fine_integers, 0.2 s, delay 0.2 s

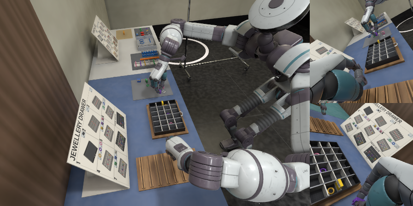R 740 -84 82, 2 1 -100, 88 47 2, 0, tips 22 44 153, 24 69 155, 9 55 79. L 815 373 92, 5 -20 -98, -25 95 -20, 0, tips 45 -96 117, 40 -136 150, 7 -50 80. Base. Camera 966 719 742, -17 -71 -68, -96 28 -5
74029,-8401,8209,16050,26855,299,0,2154,4441,15259,2450,6865,15489,896,5489,7927,81508,37283,9191,-3992,30763,-3145,0,4463,-9608,11663,4029,-13648,15000,728,-4966,8000,0,0,0

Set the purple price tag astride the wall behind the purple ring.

74479,-2738,8138,19920,23873,355,12,2241,5249,15025,2640,6009,15210,896,5489,7912,81535,37290,9187,-3991,30760,-3162,0,4464,-9603,11658,3979,-13559,15013,724,-4969,8055,1,2,-1
